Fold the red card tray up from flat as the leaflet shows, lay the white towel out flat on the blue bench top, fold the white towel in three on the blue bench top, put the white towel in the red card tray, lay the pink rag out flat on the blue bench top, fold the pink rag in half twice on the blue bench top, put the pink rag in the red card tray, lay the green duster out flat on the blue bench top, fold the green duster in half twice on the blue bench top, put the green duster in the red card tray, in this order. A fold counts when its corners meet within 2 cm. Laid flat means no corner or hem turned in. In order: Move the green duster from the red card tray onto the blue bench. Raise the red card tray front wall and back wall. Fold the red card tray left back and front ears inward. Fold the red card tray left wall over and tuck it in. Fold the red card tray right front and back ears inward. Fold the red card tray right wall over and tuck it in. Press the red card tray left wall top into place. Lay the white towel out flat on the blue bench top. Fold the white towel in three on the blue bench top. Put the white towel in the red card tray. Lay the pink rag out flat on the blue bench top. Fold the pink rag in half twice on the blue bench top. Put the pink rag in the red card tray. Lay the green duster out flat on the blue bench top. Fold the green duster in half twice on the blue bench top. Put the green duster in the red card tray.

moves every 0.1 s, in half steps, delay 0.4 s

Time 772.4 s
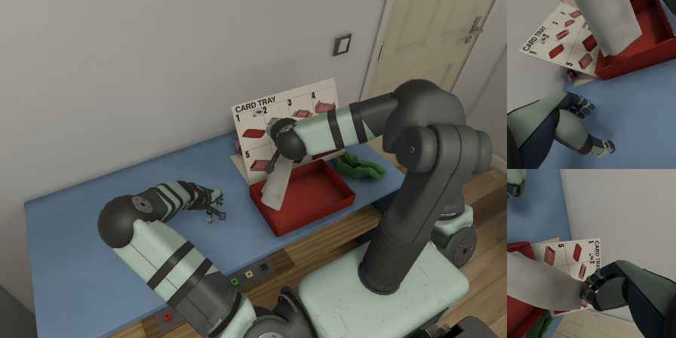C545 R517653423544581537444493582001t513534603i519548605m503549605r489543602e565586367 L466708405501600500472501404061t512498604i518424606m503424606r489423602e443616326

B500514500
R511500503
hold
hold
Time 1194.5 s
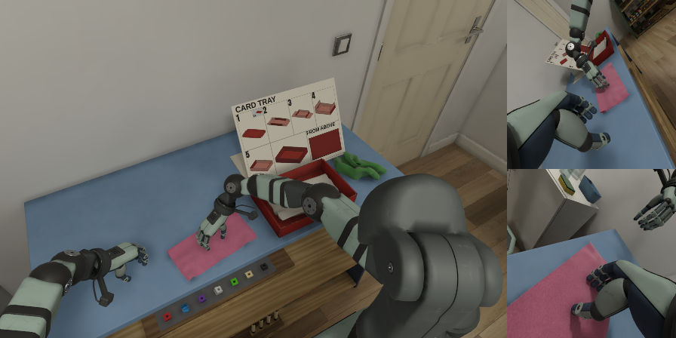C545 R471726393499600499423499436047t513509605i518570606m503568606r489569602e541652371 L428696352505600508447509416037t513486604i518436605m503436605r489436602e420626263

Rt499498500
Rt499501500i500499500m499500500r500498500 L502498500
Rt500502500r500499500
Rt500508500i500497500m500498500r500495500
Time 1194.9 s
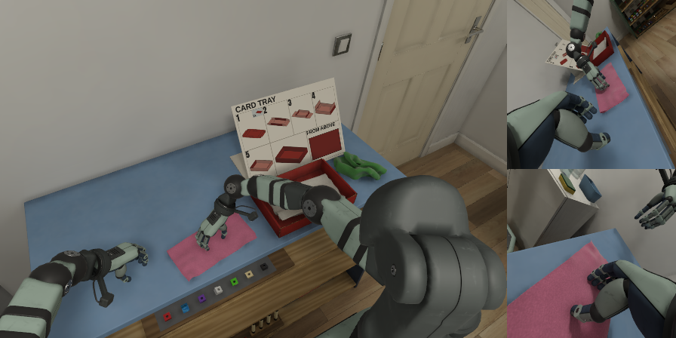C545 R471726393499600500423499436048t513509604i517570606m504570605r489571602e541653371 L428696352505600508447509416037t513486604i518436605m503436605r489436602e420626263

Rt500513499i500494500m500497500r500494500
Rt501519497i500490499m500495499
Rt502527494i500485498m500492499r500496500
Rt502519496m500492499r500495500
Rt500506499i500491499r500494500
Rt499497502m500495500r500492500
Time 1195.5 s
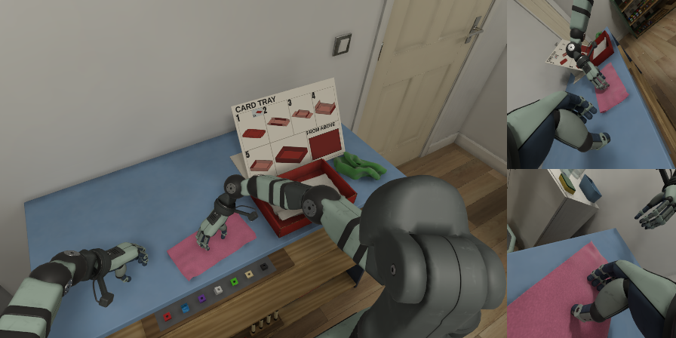C545 R471726393499600500423499436041t513514604i517568606m503568605r489566602e541653371 L428696352505600508447509416037t513486604i518436605m503436605r489436602e420626263

Rt499494502i500499500m500498500r500495500
Rt499490503i500503501m500501501r500501500
Rt499486502i500507501m500505501r500506500
Rt499486502i500508501m500506501r500507500
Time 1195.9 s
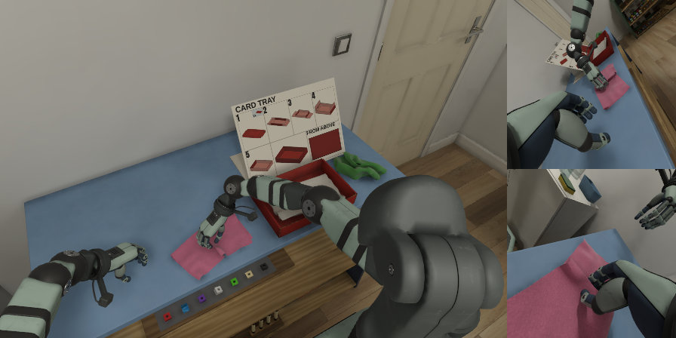C545 R471727393498600499423498436011t514534600i517556604m503559604r489560602e541653371 L428696352505600508447509416037t513486604i518436605m503436605r489436602e420626263

Rt499486502i500508501m500506501
Rt500487502i501507501
Rt500488501m500503501
Rt500489501
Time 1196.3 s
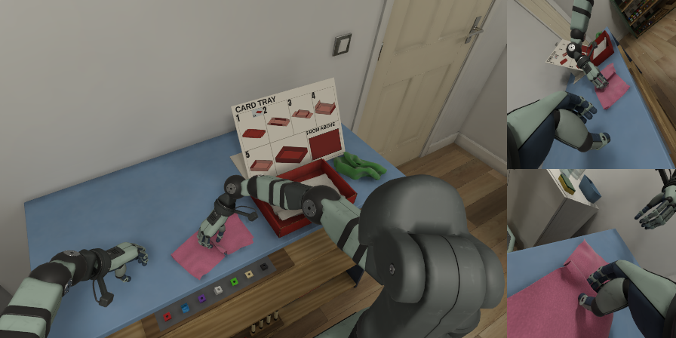C545 R471727393498600499423498436021t513525603i517558604m503560604r489561603e541653371 L428696352505600508447509416037t513486604i518436605m503436605r489436602e420626263

Rt500499500r500498500
Rt501511499i500495500m500498500r500496500
Rt502522495i499489498m500494498
Rt503532490i499482496m500491498
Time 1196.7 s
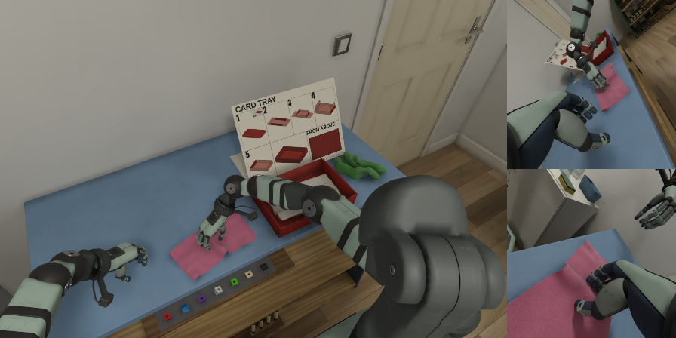C545 R471726393499600500423499436036t512516604i518565605m503565605r489564603e541653371 L428696352505600508447509416037t513486604i518436605m503436605r489436602e420626263

Rt503531487i499481495m500490497r500497500
Rt502516494i500488497m500493499r500496500
Rt500501501i500495499r500494500
Rt499496503i500497500m500498501
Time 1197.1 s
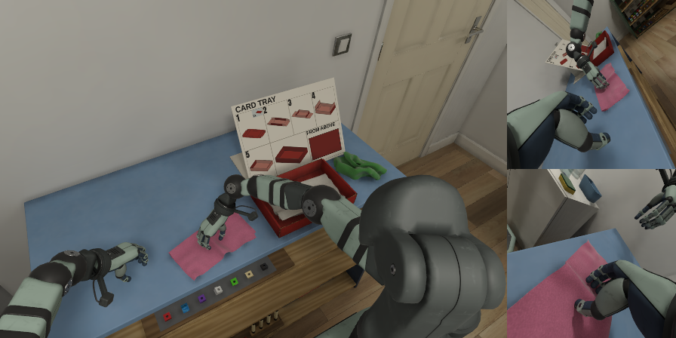C545 R471727393499600500423499436020t513528602i518560605m503561604r489560603e541653371 L428696352505600508447509416037t513486604i518436605m503436605r489436602e420626263

Rt499494504i500499501m500499501r500496499
Rt499493504r500496499
Rt499493503i500500501
Ri500501501m500500501r500497500
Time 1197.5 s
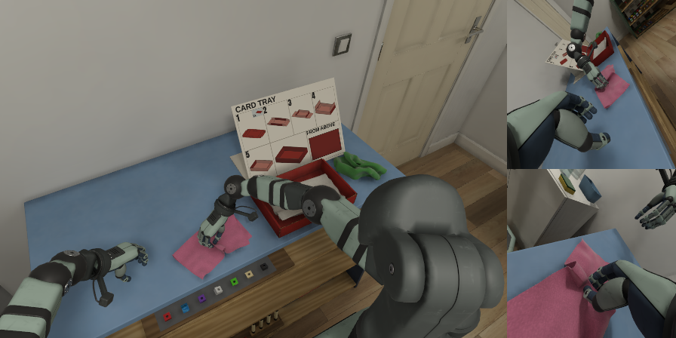C545 R471727393499600499423498436000t515541599i517553603m503555603r489556603e541653371 L428696352505600508447509416037t513486604i518436605m503436605r489436602e420626263

Rt499496501r500498500
Rt500496501i500502501r500498500
hold
Rt500497501
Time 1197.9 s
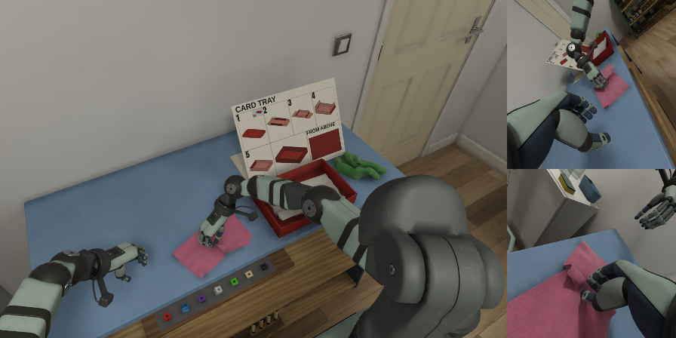C545 R471727393499600499423498436006t513534602i517552604m503554604r489552602e541653371 L428696352505600508447509416037t513486604i518436605m503436605r489436602e420626263

Rt500497501
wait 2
Rt500495501i500504500m500502500r500503500
R506506499t500490502i500507501m500505501r500508501
Rt500486502i500509501m500508501r500510500
Rt500486501i500508501r500510500
Rt499486500i500507500m500506500
Rt500487500i501505500m500504500
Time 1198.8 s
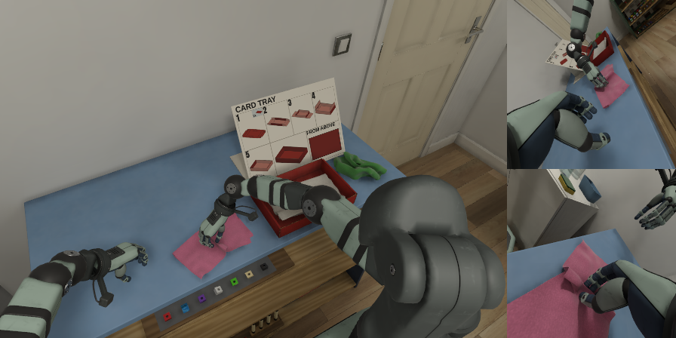C545 R471727393499600499423498436010t513531603i517553604m503554605r489551602e541653371 L428696352505600508447509416037t513486604i518436605m503436605r489436602e420626263

Rt500489500i501504500m500504500
Rt500491501i501504501m500504501r500501500
Rt500491501i500505501m500505501r500502500
Rt500491501i500506501m500505501r500503500
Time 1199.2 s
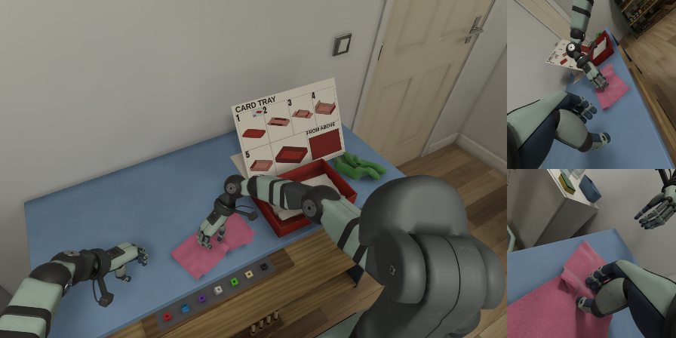C545 R471726393499600500423499436029t513520604i517561605m503561605r489562602e541653371 L428696352505600508447509416037t513486604i518436605m503436605r489436602e420626263

Rt500491500i500508500m500506500r500504500
Rt500492500
Rt500490500i500509500m500507500r500504500
Ri500507499
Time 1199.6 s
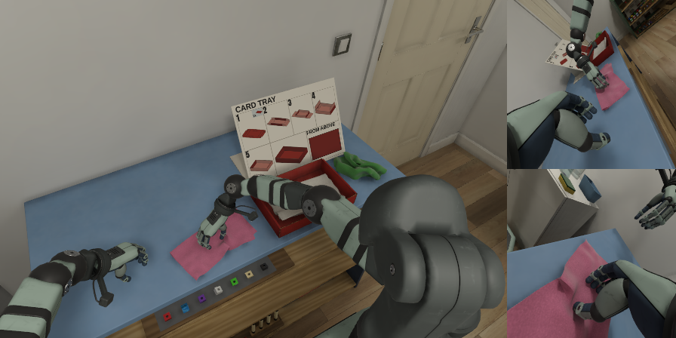C545 R471726393499600500423499436038t513513604i518563605m503564605r489563602e541653371 L428696352505600508447509416037t513486604i518436605m503436605r489436602e420626263

Rt500488500i500508499m500507500r500504500
Ri500505500
Rt501488499i500500501m500506500r500504500
Rt501489499m500506500r500504500
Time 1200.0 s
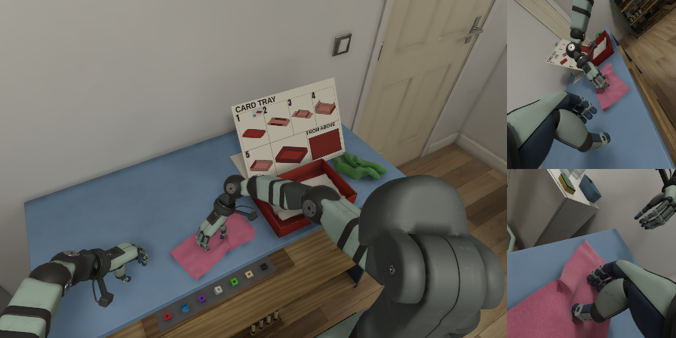C545 R471726393499600500423499436047t512510604i518571605m503570605r489568602e541653371 L428696352505600508447509416037t513486604i518436605m503436605r489436602e420626263

Ri500498500r500504500
Rt501503500i500498500m500500501r501500500
Rt501519500i500492500m500495500r500496500
Rt501534497i499484499m500490499
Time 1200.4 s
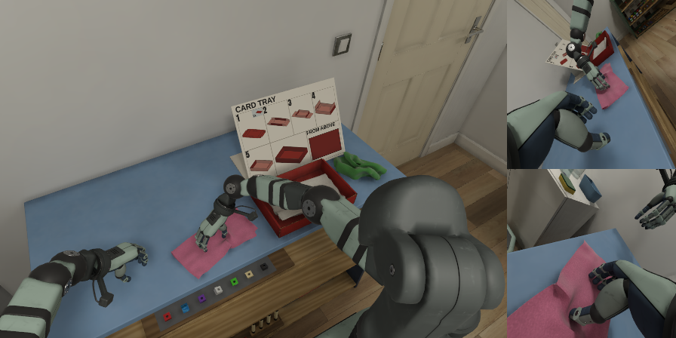C545 R471727393499600500423499436060t512503604i518576605m503575605r489572602e541653371 L428696352505600508447509416037t513486604i518436605m503436605r489436602e420626263

Rt502539494i499481499m500488499
Rt502528494i500485498m500489499r500496500
Rt501510498m500490500r500493500
Rt500497502i500495499m500492500r500490500
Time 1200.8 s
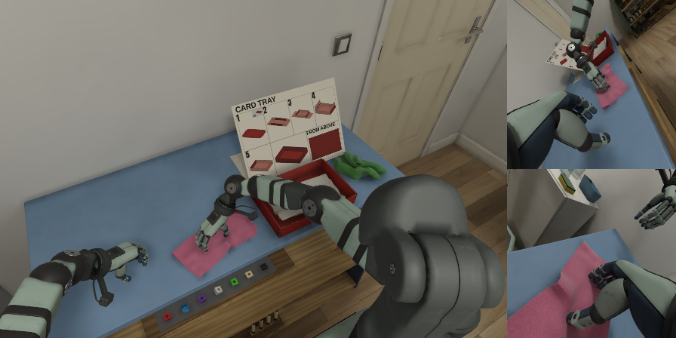C545 R471726393499600500423499436056t513504604i518572605m503574605r490572602e541653371 L428696352505600508447509416037t513486604i518436605m503436605r489436602e420626263

Rt499493503i500498500r500489500
Rt499492503i500500501m500497501r500490500
Rt499494502i500501501r500492500
Rt499495502
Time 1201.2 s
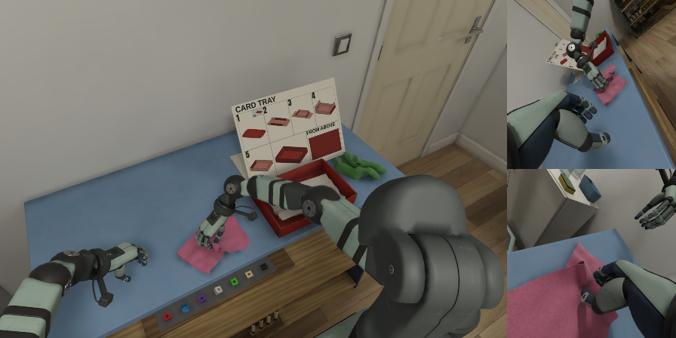C545 R471727393499600499423498436010t514535600i517556604m503560604r489566602e541653371 L427696352505600508447509416037t513486604i518436605m503436605r489436602e420626263

Rr500497500
Rt500496501
Rm500499501r500499500
hold
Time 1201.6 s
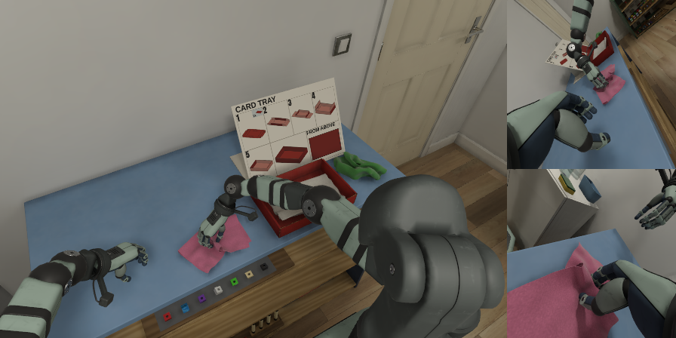C545 R471727393498600499423498436015t513528603i517555604m503557604r489554602e541653371 L428696352505600508447509416037t513486604i518436605m503436605r489436602e420626263

Rt499496501i500502501
Rm500499500r500499500
hold
Ri500501500
R506502499t500497501
R505496497
R505490497
R503484497
R503480497t500496500i500502500m500503500r500508500
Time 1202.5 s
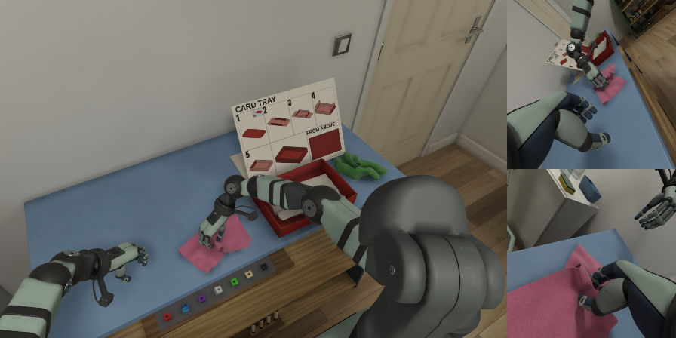C545 R471727393498600499423498436017t513526603i517556605m503556605r489551602e541653371 L428696352505600508447509416037t513486604i518436605m503436605r489436602e420626263

R505476497t500493500i500505500m500506500r500511500
R505474497t500490500i500508500m500509500r500512500
R505474497t500497500i500504500m500505500r500504500
R512466507502502501500t500499500m500501500r500502500
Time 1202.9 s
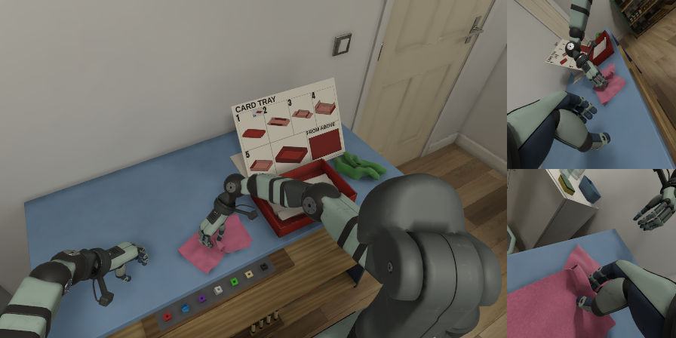C545 R471725393499600499423499436020t513524604i517557605m503556605r489551602e542650371 L428696352505600508447509416037t513486604i518436605m503436605r489436602e420626263

R523452517507506504500t500499500m500500501r500501500
R530442519510508506500t500496500i500503500m500503500r500505500
R529442517510508506500t500499500i500500501m500501500r500501500
R530450521508508506500t500497500i500503500m500503500r500503500
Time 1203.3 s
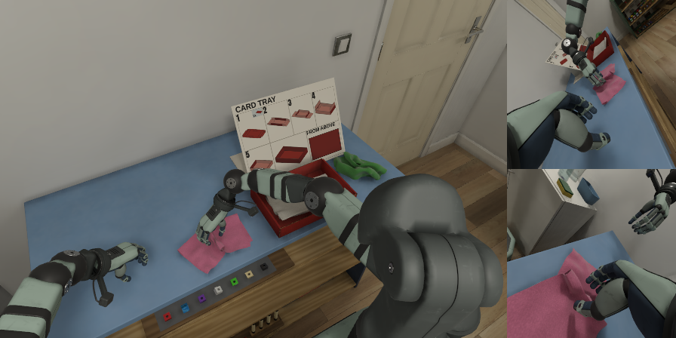C545 R471719393499600500423499436034t513516604i517563605m503563605r489562602e543644372 L428696352505600508447509416037t513486604i518436605m503436605r489436602e420626263

R533462525505508505500t500499500i500501500m500501500r501500500
R536470528505508503500i500501500m500501500r500501500
R536472528505510503500t500501500m500499500r500499500
R535474526502510501500t500503500i500499500r500498500
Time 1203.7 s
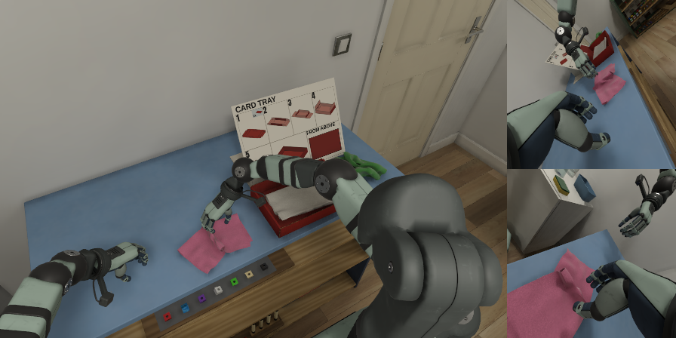C545 R476707398495600507419500441037t513514604i517564605m503564605r489565602e548629372 L428696352505600508447509416037t513486604i518436605m503436605r489436602e420626263

R535474524502508501500t501509499i500495500m500497500e531484509
R525482518502506501500t500501500i500498500m500498500r500499500
R512492507m500499500
hold
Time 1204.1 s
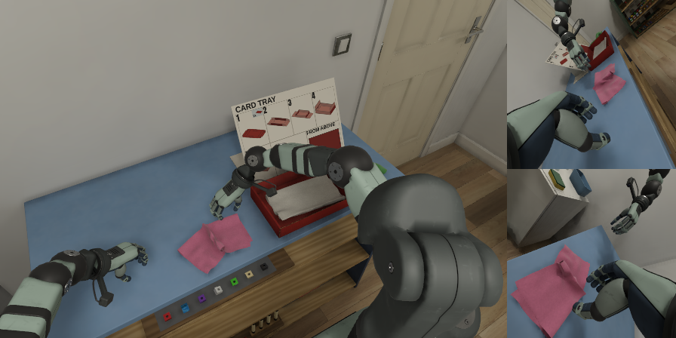C545 R484701404493599511415500447038t513514604i517565605m503565605r489565602e554622372 L428696352505600508447509416037t513486604i518436605m503436605r489436602e420626263

hold
hold
hold
R504500499 L504500499
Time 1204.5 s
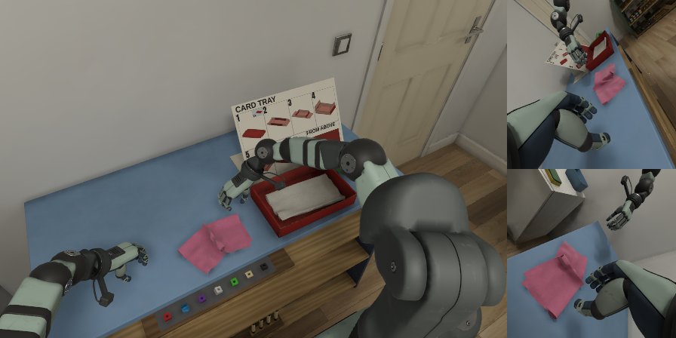C545 R488698408493599512413500450033t513517604i517563605m503563605r490564602e557620373 L428696352505600508447509416037t513486604i518436605m503436605r489436602e420626263

R504512499e497520503 L504510499e499516504
R503528497e497536503 L504528499e499532504
R501538498e499546502 L502538500e501540504
R502534500e499544502 L502534500e501538504
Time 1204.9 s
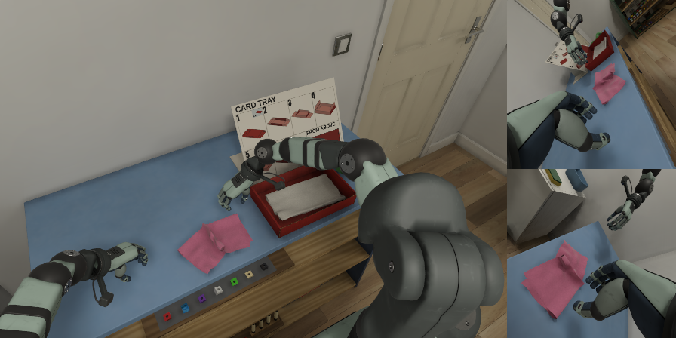C545 R487698408493599512413500450034t513516604i517563605m503563605r489564602e557620373 L428696352505600508447509416037t513486604i518436605m503436605r489436602e420626263

R504522499e499532502 L504520499e501526504
L503506497
hold
hold
